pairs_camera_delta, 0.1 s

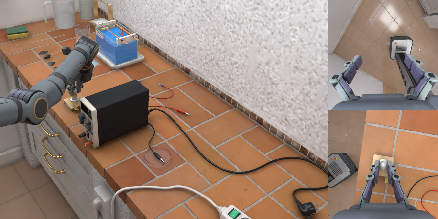R -332 -75 1474, -34 55 76, 69 -40 60, 18. L -987 -137 1167, -5 80 60, 99 12 -7, 106. Camera 908, 5 -80 -60

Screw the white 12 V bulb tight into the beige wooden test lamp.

R: position x=-2 y=+3 z=+2 grip=-3 | L: position x=+0 y=+0 z=+0 rotation rx=+0.1 ry=+0.0 rz=+0.0
